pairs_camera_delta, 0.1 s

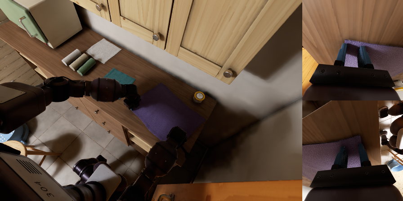R 128 254 908, 0 50 86, -71 61 -36, 32. L -115 35 1010, -3 47 88, 71 -61 35, 32. Camera 1794, 6 -47 -88

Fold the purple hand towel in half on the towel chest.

R: position x=-1 y=+6 z=+10 rotation rx=-0.2 ry=-1.1 rz=+0.6 grip=-8 | L: position x=-1 y=+5 z=+12 rotation rx=-0.8 ry=-0.6 rz=+0.3 grip=-8
